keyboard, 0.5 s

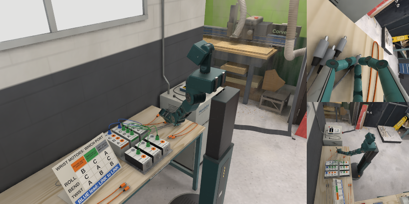R 201 1226 1827, 76 61 20, 52 -40 -75, 9, tips 0 -13 152, 9 5 150, -12 7 152. Base. Camera 1252, -1 48 88, 100 2 0

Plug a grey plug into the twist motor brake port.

> z5 thumb 0 -4 1 index 2 1 0 middle -6 4 1
